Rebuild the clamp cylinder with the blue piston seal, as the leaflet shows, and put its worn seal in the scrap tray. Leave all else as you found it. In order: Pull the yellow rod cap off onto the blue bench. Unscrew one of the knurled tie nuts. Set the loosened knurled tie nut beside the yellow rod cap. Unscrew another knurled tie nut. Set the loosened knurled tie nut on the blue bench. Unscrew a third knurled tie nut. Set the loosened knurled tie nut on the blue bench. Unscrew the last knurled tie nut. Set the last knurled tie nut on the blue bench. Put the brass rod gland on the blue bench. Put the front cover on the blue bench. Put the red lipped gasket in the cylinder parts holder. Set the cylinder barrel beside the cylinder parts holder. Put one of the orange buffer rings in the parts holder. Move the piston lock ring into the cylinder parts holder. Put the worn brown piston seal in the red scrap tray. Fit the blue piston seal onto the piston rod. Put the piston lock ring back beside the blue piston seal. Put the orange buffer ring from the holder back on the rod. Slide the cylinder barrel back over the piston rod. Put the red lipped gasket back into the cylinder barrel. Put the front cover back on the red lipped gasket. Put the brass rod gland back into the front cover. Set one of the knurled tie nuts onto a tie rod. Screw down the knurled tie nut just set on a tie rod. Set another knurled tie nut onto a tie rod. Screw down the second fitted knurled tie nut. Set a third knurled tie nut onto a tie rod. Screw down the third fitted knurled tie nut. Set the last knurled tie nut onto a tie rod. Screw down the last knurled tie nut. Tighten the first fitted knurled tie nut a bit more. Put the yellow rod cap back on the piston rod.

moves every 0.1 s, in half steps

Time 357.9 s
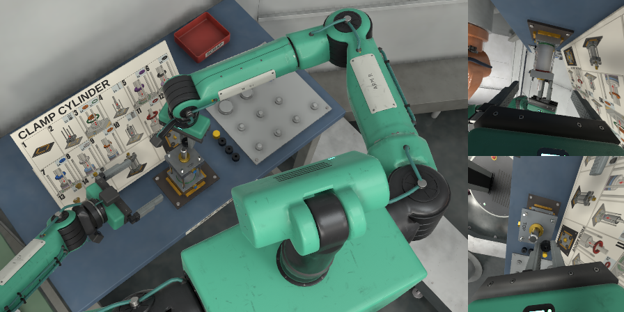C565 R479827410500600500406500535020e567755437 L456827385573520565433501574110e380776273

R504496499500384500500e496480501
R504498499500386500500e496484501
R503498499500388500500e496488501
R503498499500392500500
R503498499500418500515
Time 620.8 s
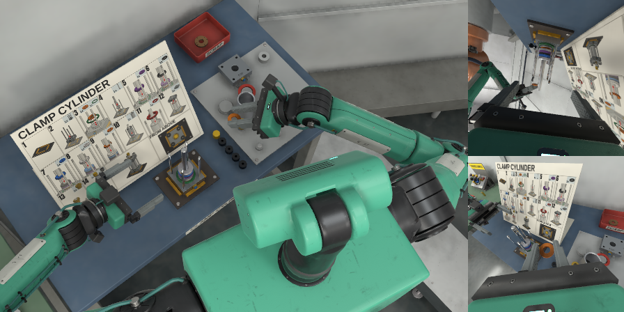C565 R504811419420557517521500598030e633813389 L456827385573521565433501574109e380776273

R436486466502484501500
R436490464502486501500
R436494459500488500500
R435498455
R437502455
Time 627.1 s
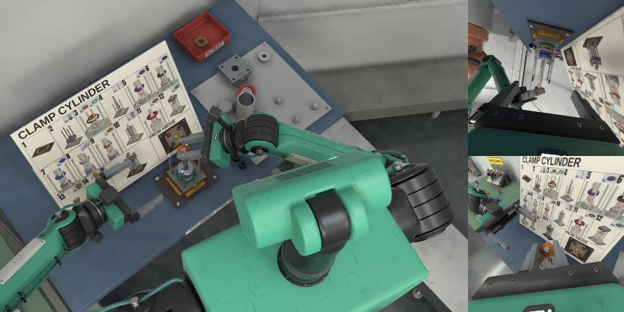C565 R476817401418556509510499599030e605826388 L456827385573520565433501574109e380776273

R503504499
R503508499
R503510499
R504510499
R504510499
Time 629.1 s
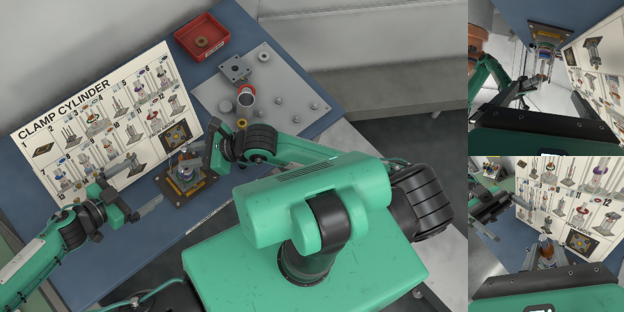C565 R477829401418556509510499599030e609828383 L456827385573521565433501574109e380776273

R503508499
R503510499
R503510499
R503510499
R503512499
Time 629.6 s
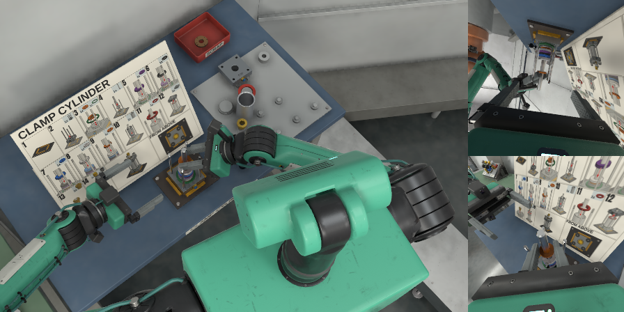C565 R476832401418556509510499599030e610828382 L456827385573520565433501574109e380776273

R503512499
R503510499
R503510499
R501508498
R501508498
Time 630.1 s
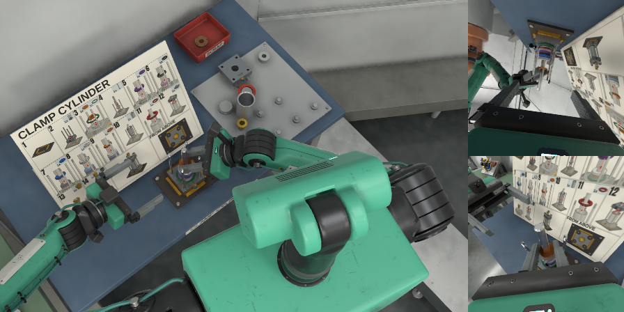C565 R476835401418556509510499599030e610828381 L456827385573520565433501574109e380776273

R503508499
R504508499
R504508501
R504510501
R504510499e504494506
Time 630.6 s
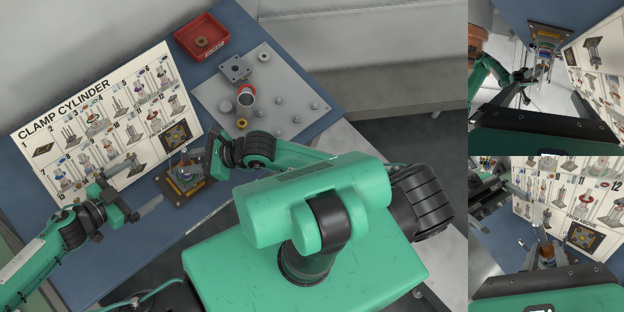C565 R477838401418556509510500599030e611828380 L456827385573520565433501574109e380776273

R503508499e503496505
hold
R503502499
R503502499
hold
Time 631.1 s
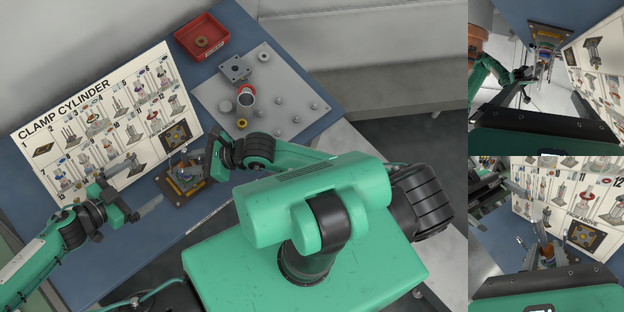C565 R476840401418556509510499599030e612828380 L456827385573520565433501574109e380776273

R503502499
hold
R503502499
hold
R503502499
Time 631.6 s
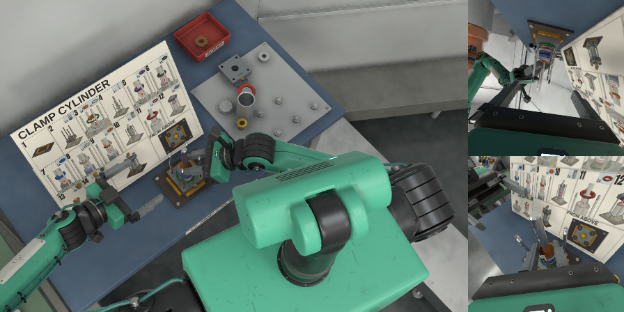C565 R476841401418556509510499599030e612828380 L456827385573520565433501574109e380776273

hold
R503502499
hold
R502500501
R502500501
hold
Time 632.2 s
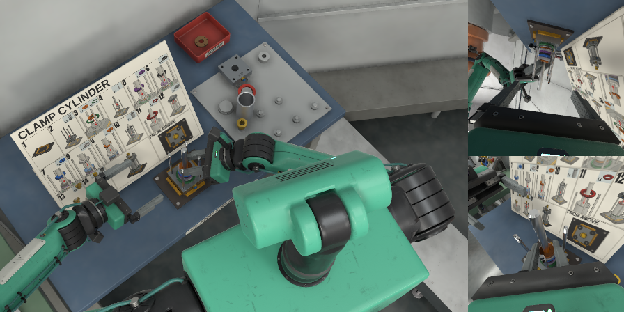C565 R476841401418556509510500599030e612828380 L456827385573520565433501574109e380776273

hold
hold
R503502499500500500514
R503500499500500500508
R503498499
hold
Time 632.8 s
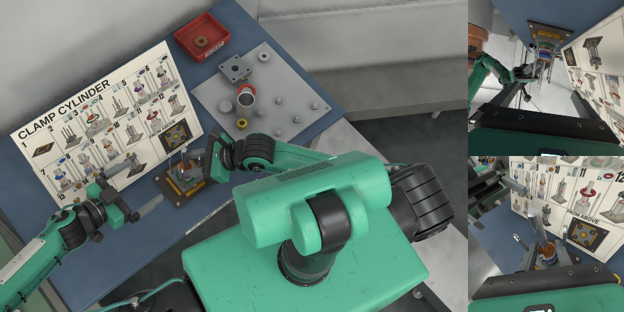C565 R477841401418556509510500599038e612828380 L456827385573521565433501574109e380776273

R503498499
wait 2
R511496498
R520490496
R535486495
R548482495
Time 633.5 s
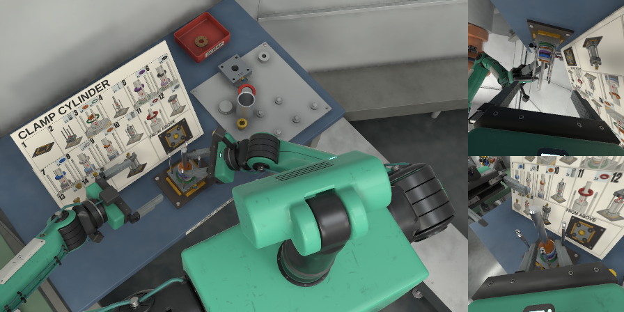C565 R480840400418556509510500599038e616827380 L456827385573520565433501574109e380776273

R560476497
R566474499501500498523
R561478508497504495500
R553484518495508490500
R545488530491514482500
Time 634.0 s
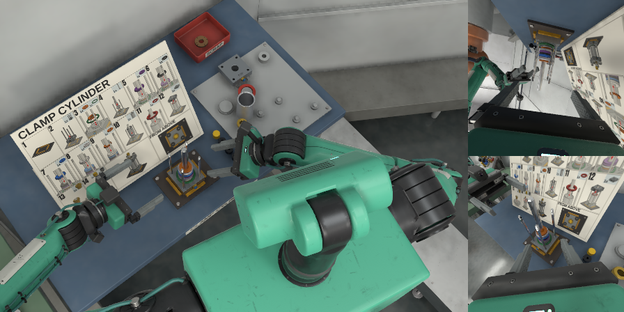C565 R496835402420560510513501599061e629820380 L456827385573521565433501574109e380776273

R539490541487520477500
R535492546485522476500
R535492548487520477500
R538490549487520475500
R541486548487520475500
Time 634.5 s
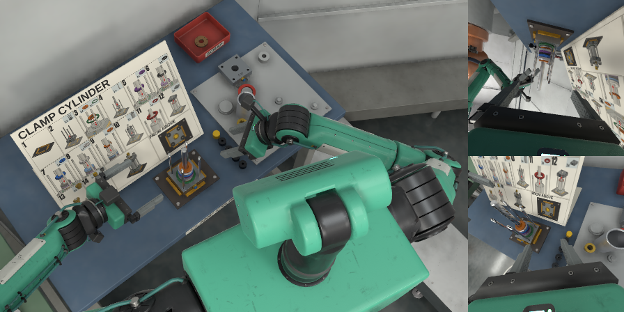C565 R505833414437577515532508595061e627817388 L456827385573521565433501574109e380776273

R538486549487522475500
R536488548487522475500
R531492544486520474500
R528492543486520474500
R524494546487522475500
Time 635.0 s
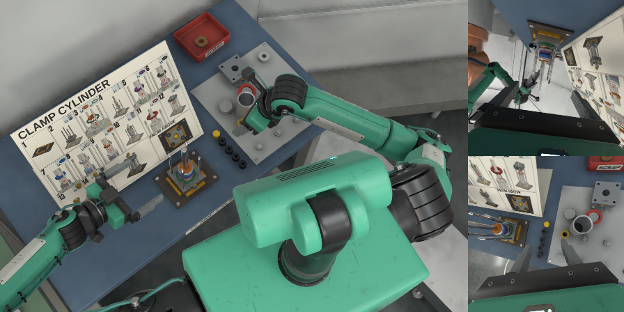C565 R514830427460590514551509585061e620813398 L456827385573521565433501574109e380776273

R521496551487522475500
R515498556487520475500
R510498558487520477500e457468553
R505498554485520476500e459456560
R504498552487520475500e459450560
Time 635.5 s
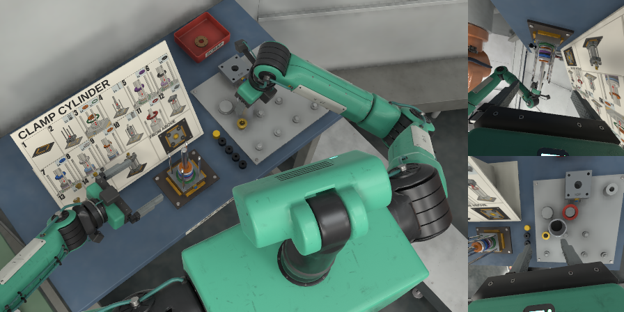C565 R517830442484598508568506573061e610807410 L456827385573521565433501574109e380776273

R502502545487520475500e457454551
R500508538489518477500e462458544
R499522527494512487500e480470529
R501534517e494488511
R502532507
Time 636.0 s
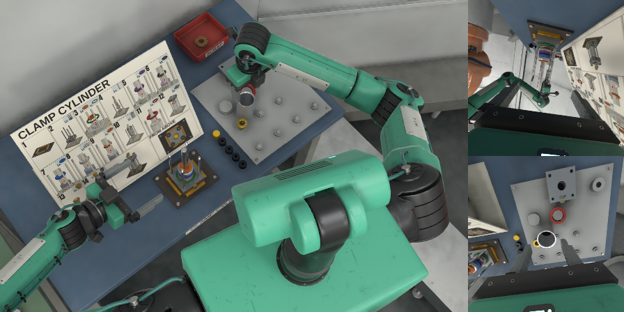C565 R517835451500600501577499563061e603798419 L456827385573521565433501574109e380776273

R501522498
R501510496
R501504498
hold
hold
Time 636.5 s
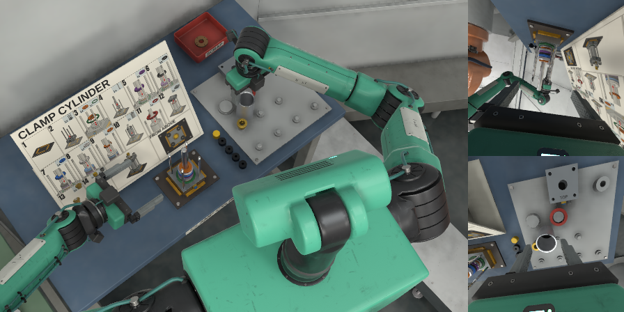C565 R517838451499600501577500563061e603799419 L456827385573521565433501574109e380776273

R503498499
hold
R503502497
R503506497
R503508497
R503508497
R503510497
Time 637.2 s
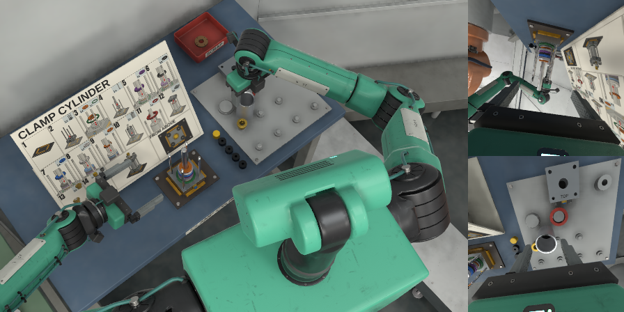C565 R517840451499600501577500563061e604799418 L456827385573521565433501574109e380776273

R503512497
R503512499
R501508498
R501506498
R503504499500500500500
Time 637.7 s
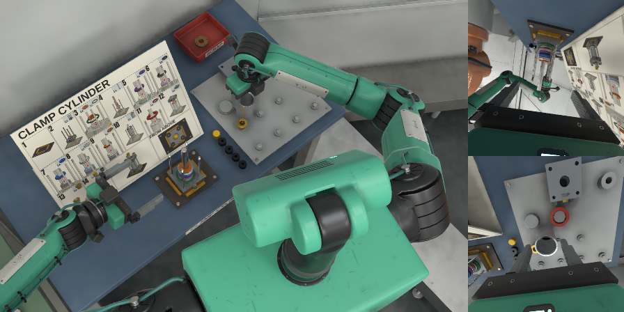C565 R517843450499600501577500563061e604800417 L456827385573521565433501574109e380776273

hold
hold
hold
R501500498
hold
R501500498
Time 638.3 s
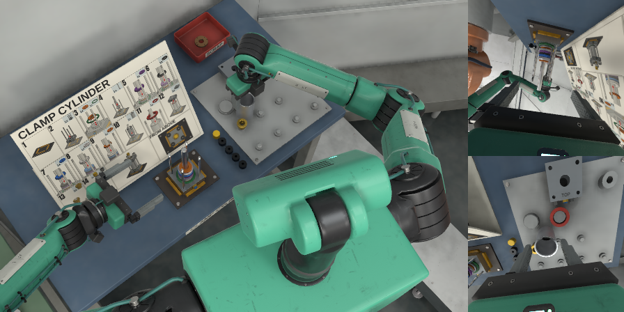C565 R517844451499600501577500563061e604800417 L456827385573521565433501574109e380776273

R501500498498500499500
hold
hold
hold
R503498499500500500492
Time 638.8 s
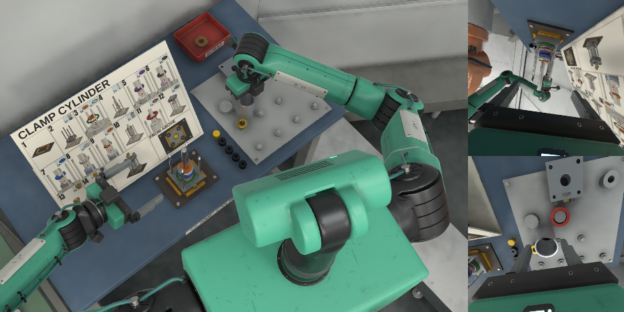C565 R517844450500600500577500563057e604800417 L456827385573521565433501574109e380776273

hold
R503498499500500500492
hold
R501498498502500501492
hold
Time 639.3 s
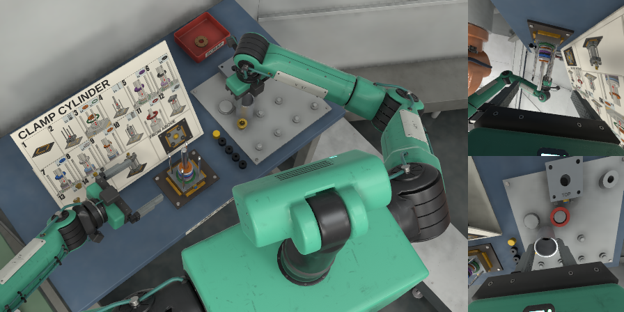C565 R517844450500600501577500563047e604800417 L456827385573521565433501574109e380776273

hold
hold
R502486501
R502472501
R502456501
R503444499
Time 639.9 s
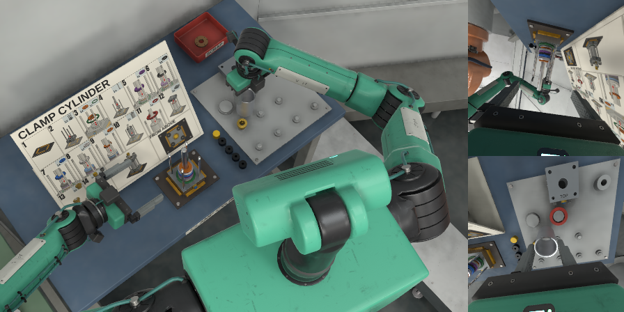C565 R517838451500600501577500564047e604799419 L456827385573521565433501574109e380776273

R503432499e497462527
R503424497e504440537
R501418496e507426542
R497420490e502426539
R489428482e496428537
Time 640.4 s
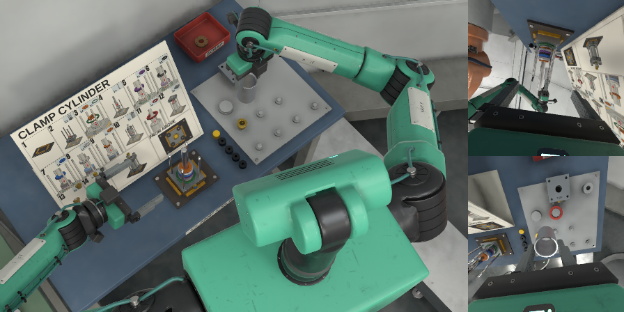C565 R517818449500600501577499563047e605784427 L456827385573521565433501574109e380776273

R481434470e489432532
R472442459e480436529
R464448450e472438526
R462460445e466442524
R462466443e462456519
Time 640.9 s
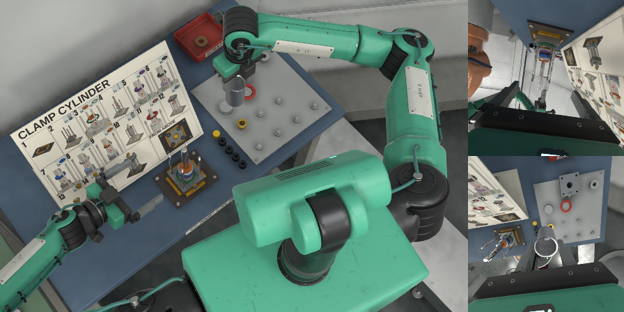C565 R508805438500600501577499563047e600767435 L456827385573520565433501574109e380776273

R463466441e457468515
R463464441e455462514
R458464443e447466512
R453464444e442462510
R453470440e441460507
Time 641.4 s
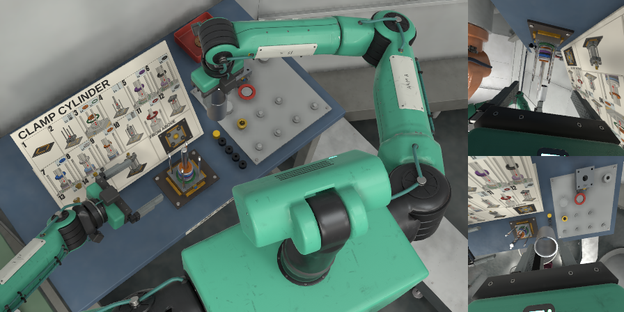C565 R496797423500600501577499563047e588757438 L456827385573521565433501574109e380776273

R455478438e439470505
R454486438
R453492440
R451494439
R455500438
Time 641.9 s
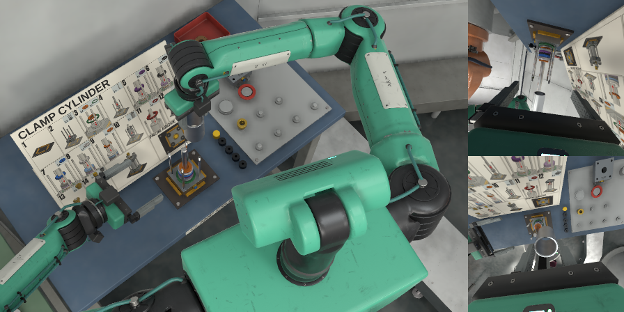C565 R483794407500600501577499563047e571754438 L456827385573520565433501574109e380776273

R464508450
R474516466
R487520483
R497522495
R504518499
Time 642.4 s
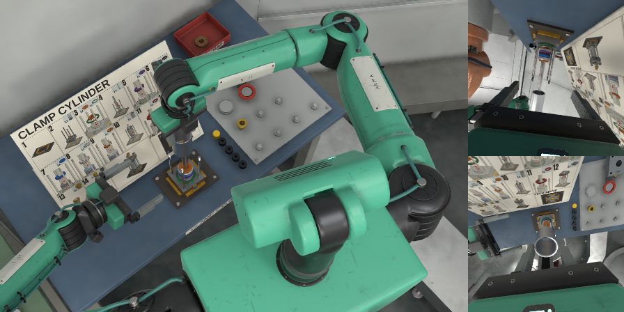C565 R478799401500600501577500563047e563756436 L456827385573520565433501574109e380776273

R506514500
R504518499
R504526499
R503532499
R503536499
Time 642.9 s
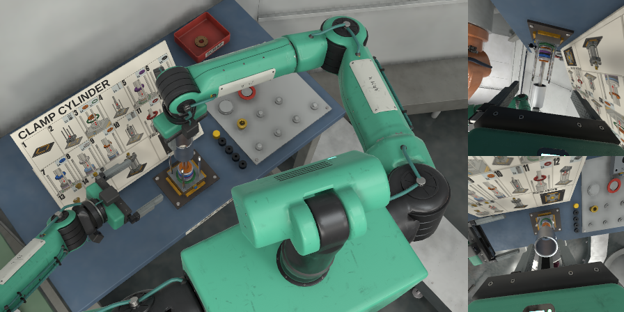C565 R478806401500600501577500563047e564760436 L456827385573520565433501574109e380776273

R503538499
R503538499500500500500
R503538497
R503538499
R503534499
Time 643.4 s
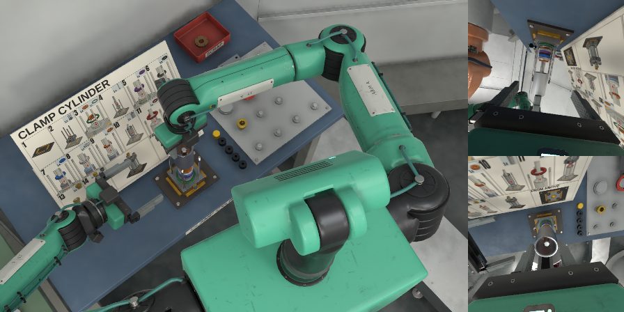C565 R478817400500600501577499563047e564765434 L456827385573520565433501574109e380776273

R503528499
R503518497
R505512497
hold
R503500499
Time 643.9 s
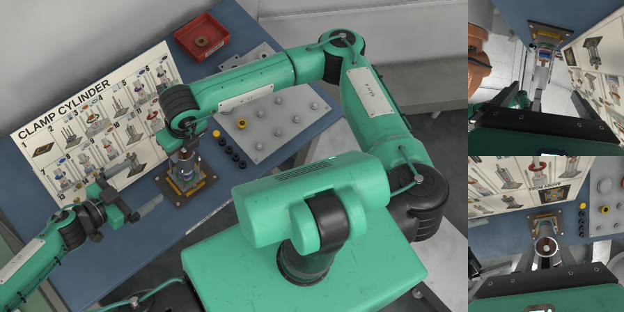C565 R478821400500600501577499564047e565768434 L456827385573520565433501574109e380776273

hold
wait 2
R504502501
R504504501
R502506501
R502506501
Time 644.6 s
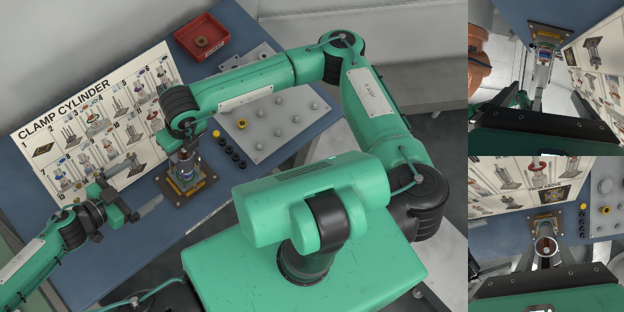C565 R478823401500600501577499564047e565768434 L456827385573520565433501574109e380776273

R503506499
R503506499
R503506499
R502504501
R503502499
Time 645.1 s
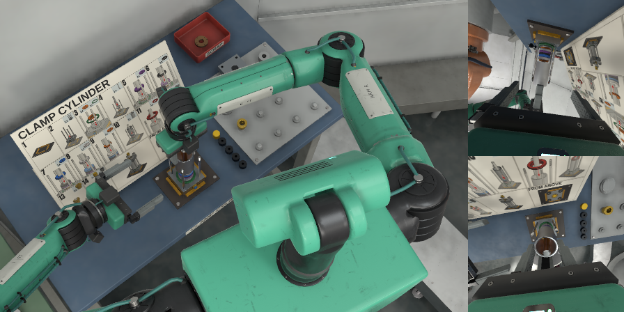C565 R478825401500600501577499564047e565770433 L456827385573520565433501574109e380776273

R503502499
R503502499
R504502499
R504502499
R503504499
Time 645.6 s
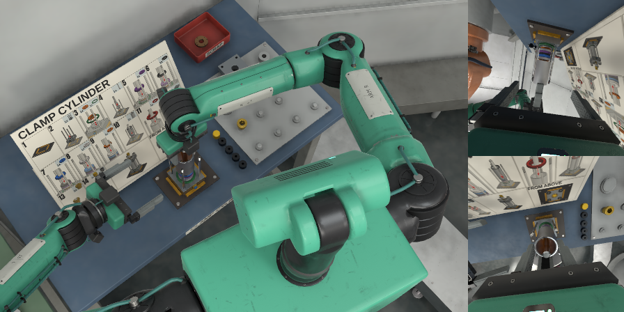C565 R478826401500600501577499564047e565770433 L456827385573520565433501574109e380776273

hold
R503502499
R503502499
R504504499
R504504499
